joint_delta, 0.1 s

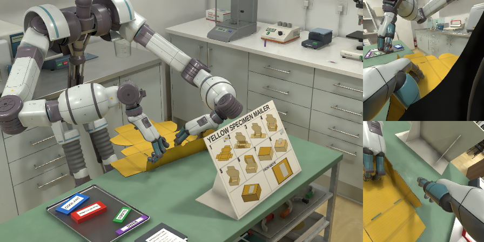R joints 69 48 -58 109 56 -88 41, 649 -205 970, -32 -8 -94, 93 14 -33, 0, tips 83 118 99, 33 101 130, 6 105 137. L joints 67 24 -53 69 100 -100 -56, 638 65 907, -47 5 -88, 24 97 -7, 85, tips 22 -5 153, 30 -111 155, 6 -110 154. Torso joints 529. Base. Camera 1962 -1328 1905, -63 65 -42, 72 69 -2

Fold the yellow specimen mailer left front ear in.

R494529506494535545389500t500500500i500500500m500500500 L498498498495498501496501t496500500i500500500m499498501 B500500500
